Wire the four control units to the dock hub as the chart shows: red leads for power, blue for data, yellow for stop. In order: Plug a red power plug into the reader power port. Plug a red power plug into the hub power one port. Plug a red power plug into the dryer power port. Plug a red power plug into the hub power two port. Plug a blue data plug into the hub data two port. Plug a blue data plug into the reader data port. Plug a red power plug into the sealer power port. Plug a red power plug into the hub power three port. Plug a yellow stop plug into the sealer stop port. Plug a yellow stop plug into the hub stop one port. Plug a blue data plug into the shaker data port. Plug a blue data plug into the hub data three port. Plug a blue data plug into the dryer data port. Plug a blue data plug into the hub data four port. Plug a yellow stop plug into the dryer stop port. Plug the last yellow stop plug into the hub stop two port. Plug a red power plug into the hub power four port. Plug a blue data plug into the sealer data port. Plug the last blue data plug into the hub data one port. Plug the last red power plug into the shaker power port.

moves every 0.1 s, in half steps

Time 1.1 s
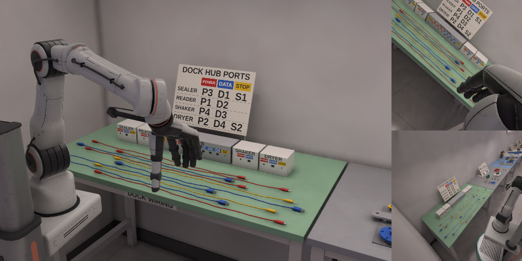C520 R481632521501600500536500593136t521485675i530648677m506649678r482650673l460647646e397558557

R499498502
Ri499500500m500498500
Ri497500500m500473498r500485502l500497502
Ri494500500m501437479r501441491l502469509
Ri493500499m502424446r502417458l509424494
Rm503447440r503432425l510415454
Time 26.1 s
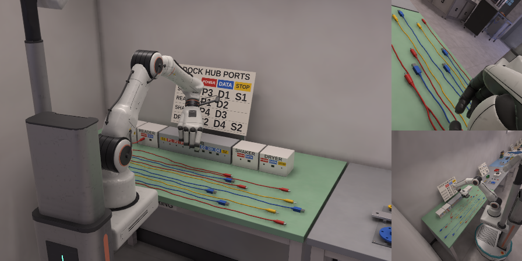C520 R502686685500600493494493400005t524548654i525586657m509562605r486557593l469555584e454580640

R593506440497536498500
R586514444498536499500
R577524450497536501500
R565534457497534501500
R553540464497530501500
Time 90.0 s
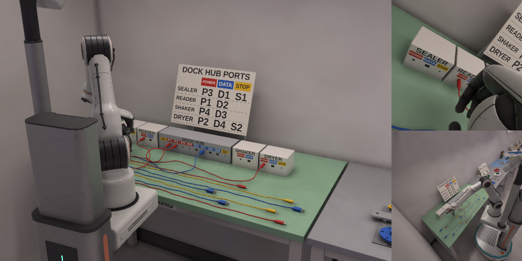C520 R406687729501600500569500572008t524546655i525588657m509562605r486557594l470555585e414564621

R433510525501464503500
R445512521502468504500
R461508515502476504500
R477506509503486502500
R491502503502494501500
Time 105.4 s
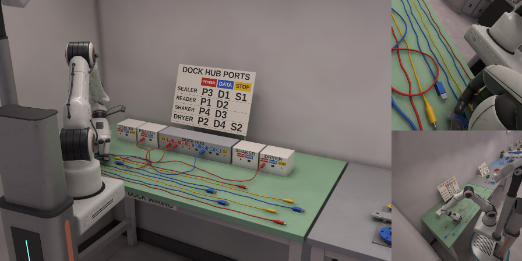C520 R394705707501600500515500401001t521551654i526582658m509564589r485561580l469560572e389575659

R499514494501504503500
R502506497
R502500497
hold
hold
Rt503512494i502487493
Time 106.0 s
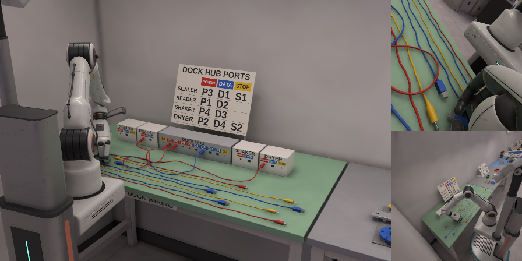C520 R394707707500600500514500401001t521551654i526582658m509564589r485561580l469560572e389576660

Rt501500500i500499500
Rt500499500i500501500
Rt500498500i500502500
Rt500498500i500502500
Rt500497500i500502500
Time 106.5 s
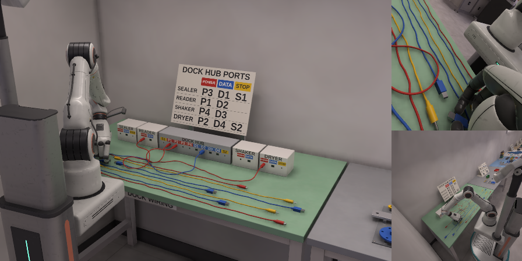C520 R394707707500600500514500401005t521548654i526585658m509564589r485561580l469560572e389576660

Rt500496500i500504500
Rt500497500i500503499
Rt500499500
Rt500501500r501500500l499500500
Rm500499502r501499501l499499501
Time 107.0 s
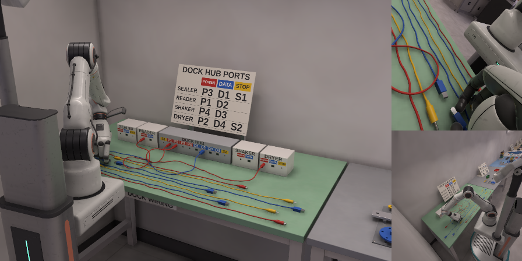C520 R394707707500600500514500401009t521546654i526588657m509564589r486561580l468559572e389576660

R501496498
R501492498m500500501
R499486497r499500501l501500501
R495480497
R491472496t501500500m500500502r499500502l501500501
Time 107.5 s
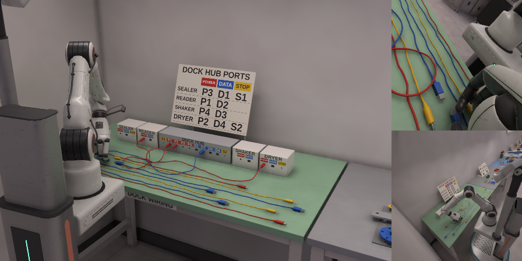C520 R393704707500600501514501401009t521546654i526588657m509564590r486560581l468559574e389575659

R486466496m500499503l501499501
R482466495t502500501m500499507r500499503l501500502
R483474496m500498509l502497505
R488482497m500500508r501496506l502497505
R495488497t501500500i499499499m500500506r501496506l501498505
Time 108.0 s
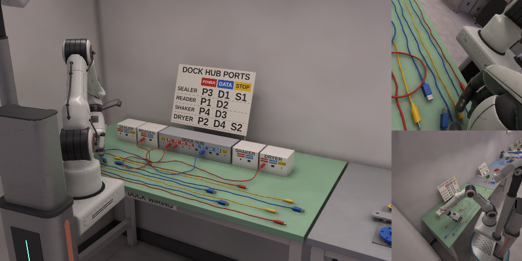C520 R389697706500600501514501401008t523546655i526588657m509562601r486557588l470555579e388572655

R499494497m499500504
Rr500500503l500500503
Rm500500502
Rr500501502l500500503
Rt501497500i500503500
R502500497500506500500r499501502
R504502498500514500500t500497500
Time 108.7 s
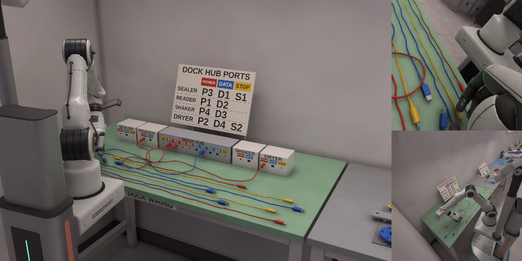C520 R389697706500600500514500401010t524545655i525589656m509562605r486556593l470555584e388572655

R504504498500522500500
R504504498500528500500
R507504497500532500500
R507506497502534501500
R505506496502536501500
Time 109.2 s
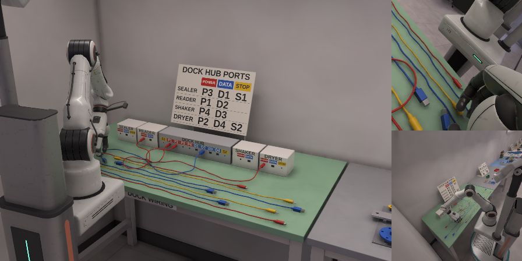C520 R390698706501600500489500401012t524543655i525591656m509562605r486557594l469555585e392573657

R506506494502536501500
R507506497501534503500
R507508497501528503500
R504512498502522501500
R502514497500514500500
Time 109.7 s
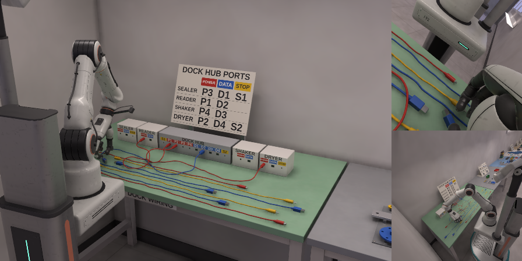C520 R391701706500600500458500409012t524543655i525591656m509562605r486557594l469555585e396573657

R504514498
R504512498502502501500
R504508501
R508504503
R511500505
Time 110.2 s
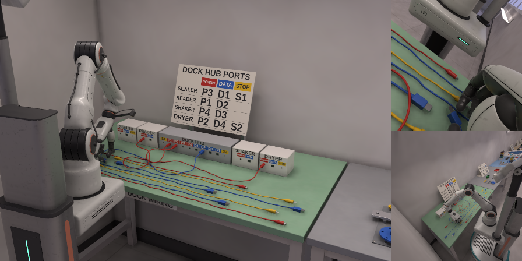C520 R392704706500600500455500411012t524543655i525591656m509562605r486557594l469555585e397575659

R514498504
R514498504
R513498506
R513496506
R509490504
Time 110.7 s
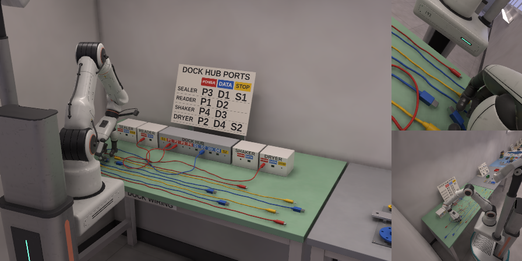C520 R395704708500600500455500411012t524543655i525591656m509562605r486557594l469555585e398576660

R508482503
R506476502
R504472498
R499476497
R499482497
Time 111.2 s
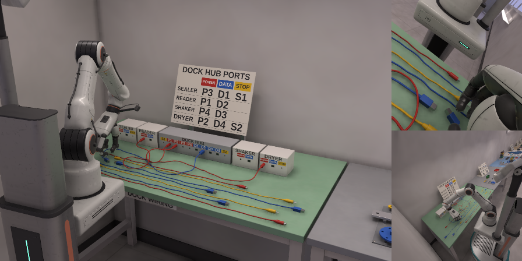C520 R397699709500600501455501411012t524543655i525591656m509562605r486557594l469555585e399574658

hold
R501496498
hold
hold
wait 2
R496504492
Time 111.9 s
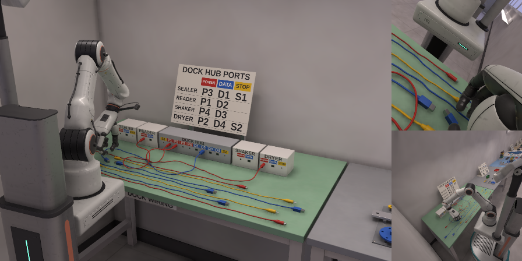C520 R397697709500600500455500411012t524543655i525591656m509562605r486557594l469555585e399573657

R489510488
R486518486
R486522486
R492522487
R496518492
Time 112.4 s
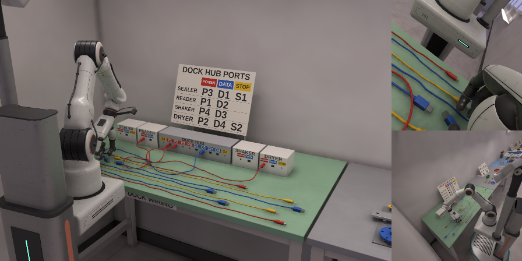C520 R393703706500600500455500411012t524543655i525591656m509562605r486557594l469555585e397574658

R494510494
R491504492
R489500488
R487496487
R489492488
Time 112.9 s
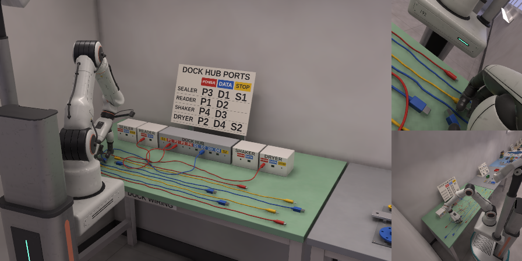C520 R391704704500600500455500411012t524543655i525591656m509562605r486557594l469555585e396573657

R491486489
R496478492
R499470497
R503470499
R503480499
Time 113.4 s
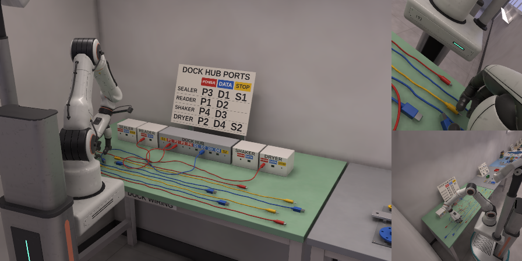C520 R389699703500600501455501411012t524543655i525591656m509562605r486557594l469555585e396571654

R503488499
hold
hold
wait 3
R502498497
R505498496 B500502500
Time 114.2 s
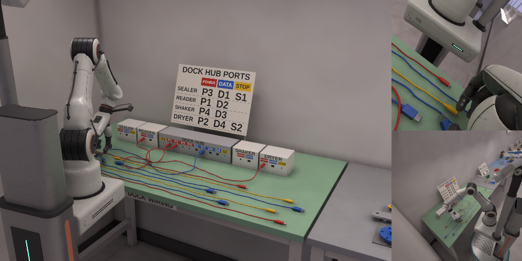C520 R390697704500600500455500411012t524543655i525591656m509562605r486557594l469555585e396570653

R506498494 B500503500
R506500494 B501504500
R510500492 B501505500
R513498492 B501506500
R514498490 B501508500
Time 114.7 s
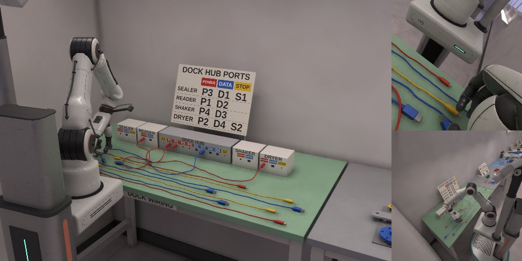C520 R390697703500600501455500411012t524543655i525591656m509562605r486557594l469555585e395570654

R515498488 B501509500
R518500488 B501509500
R521498487 B502510500
R522498486 B502511499
R522498486 B502513499
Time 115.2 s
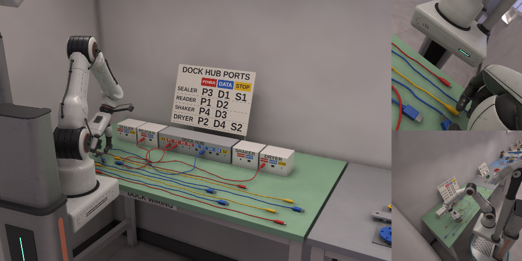C520 R390697703500600501455500411012t524543655i525591656m509562605r486557594l469555585e392569655

R523498487 B502513500
R524498485 B502513500
R527500482 B502514500
R527500482 B502515500
R528498483 B502516500
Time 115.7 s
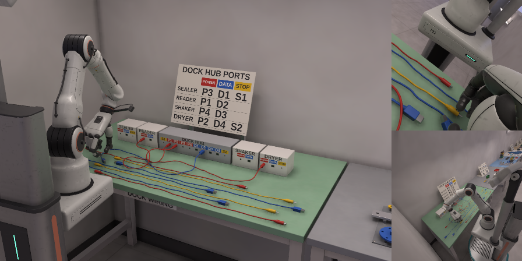C520 R391697703500600501455501411012t524543655i525591656m509562605r486557594l469555585e388568656

R528498483 B502516500
R529498481 B503516499
R529498481 B503516499
R531498482 B503517500
R531500480 B502517500
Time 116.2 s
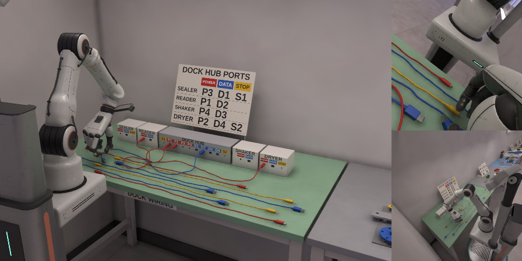C520 R391697703500600501455501411012t524543655i525591656m509562605r486557594l469555585e383566658

R531500480 B502517500
R531498480 B502517500
R528498483 B503517499
R529500481 B503516499
R531500482 B503516500
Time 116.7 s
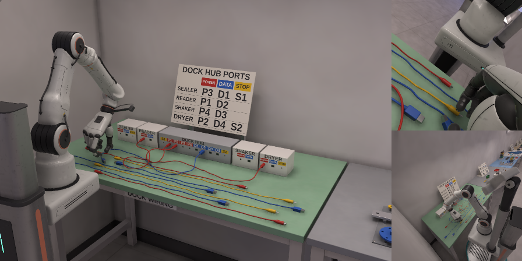C520 R391697703500600501455501411012t524543655i525591656m509562605r486557594l469555585e378566660

R529498481 B502516500
R526498483 B502515500
R527498482 B502515500
R527500485 B502515500
R524500485 B502514499
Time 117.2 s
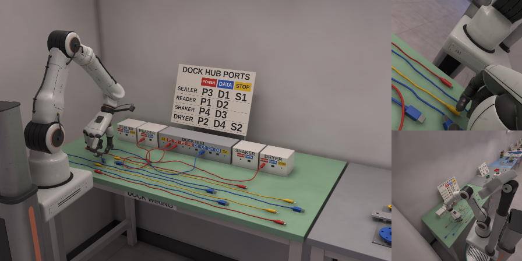C520 R392697703500600501455501411012t524543655i525591656m509562605r486557594l469555585e373565663

R523498484 B502513499
R522498486 B502512500
R521500487 B502511500
R518500488 B502510500
R518498488 B501510500
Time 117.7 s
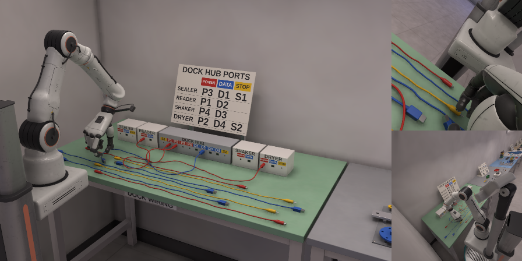C520 R392697703500600501455500411012t524543655i525591656m509562605r486557594l469555585e370565665

R515498488 B501509500
R511498491 B501507500
R512500493 B501506500
R509500494 B501505500
R506498494 B501504500
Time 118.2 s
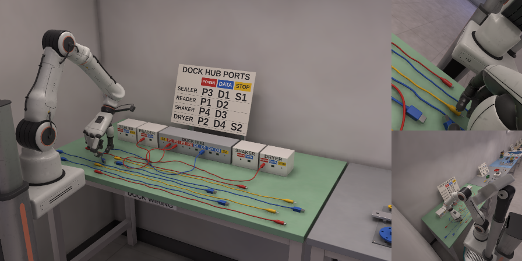C520 R392697703500600501455500411012t524543655i525591656m509562605r486557594l469555585e367565666

R506498494 B500503500
hold
hold
hold
R499498502500504500500
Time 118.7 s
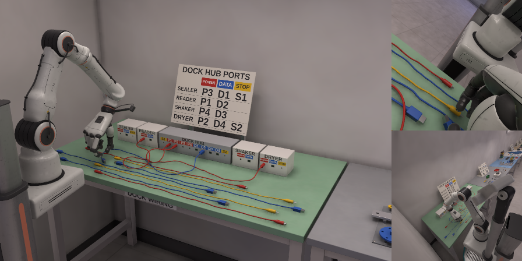C520 R392697703500600500455500411012t524543655i525591656m509562605r486557594l469555585e367565666

R495498504500512500500
R492500509500522500500
R489500512500528500500
R489500517500534500500
R486500517502538501500
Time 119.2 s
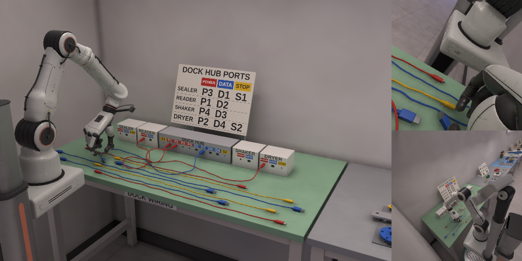C520 R390697706501600500437500423012t524543655i525591656m509562605r486557594l469555585e369566667

R486500517502536501500
R487498515502532501500
R492498509502522501500
R497498505503514499500
hold
